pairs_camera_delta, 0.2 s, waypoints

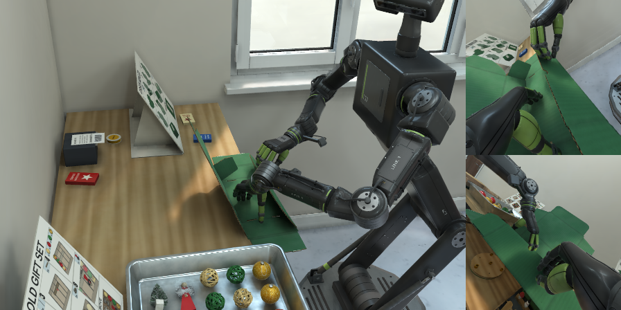R 117 55 1765, -44 89 9, -61 -22 -76, 5, tips 15 37 124, 21 57 125, 4 57 126, -13 57 121, -28 59 109. L 65 167 1648, -4 85 52, 34 50 -79, 96, tips 15 12 122, 21 -107 124, 4 -108 124, -13 -108 121, -28 -105 101. Base. Camera 1791, 2 -86 -51

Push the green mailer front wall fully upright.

R: position x=-6 y=+3 z=-1 rotation rx=+0.0 ry=-0.2 rz=-0.1 grip=+1 thumb thumb_x=-1 thumb_y=-1 thumb_z=+1 index index_x=+0 index_y=+0 index_z=+1 ring ring_x=+0 ring_y=+4 ring_z=+2 little little_x=+0 little_y=+0 little_z=+0 | L: position x=+5 y=+14 z=+5 rotation rx=-2.0 ry=+0.9 rz=-1.5 grip=-6 thumb thumb_x=+2 thumb_y=-3 thumb_z=+1 index index_x=+0 index_y=+0 index_z=+0 middle middle_x=+1 middle_y=+11 middle_z=+2 ring ring_x=+0 ring_y=+0 ring_z=+0
